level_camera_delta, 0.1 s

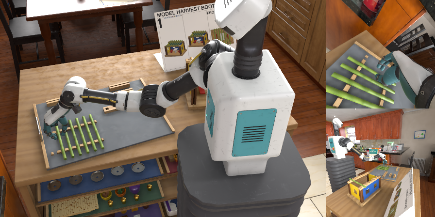R -438 1027 1082, 0 100 0, -93 0 -37, 17, tips 14 31 124, 23 63 125, 6 63 125, -10 40 66, -21 39 59. Base. Camera 1076, -1 64 77, 100 2 0

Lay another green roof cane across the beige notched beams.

R499501500500500500501t500500500i500499500m500500500r500500500l500500500 B500500500
